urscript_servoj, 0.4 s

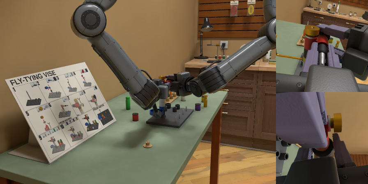R joints -19 -3 -73 65 71 22 -77, 235 74 168, 98 15 -12, 10 10 99, 42. L joints -8 44 -89 86 60 36 35, 188 120 167, 71 -70 0, -70 -71 0, 19. Torso joints 707. Base. Camera -839 594 424, 92 -32 -24, -33 -94 -3
servoj([-0.3342, -0.0520, -1.2747, 1.1395, 1.2326, 0.3764, -1.3429]) # right
rq_move(141) # right
servoj([-0.1359, 0.7622, -1.5600, 1.4937, 1.0491, 0.6275, 0.6171]) # left
rq_move(204) # left
set_torso([0.707])
set_base([0.000, 0.000, 0.0000])

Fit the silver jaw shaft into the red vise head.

servoj([-0.3324, -0.0504, -1.2747, 1.1410, 1.2312, 0.3748, -1.3432]) # right
rq_move(105) # right
servoj([-0.1365, 0.7647, -1.5605, 1.4928, 1.0498, 0.6305, 0.6189]) # left
rq_move(255) # left
set_base([0.000, 0.000, -0.0002])
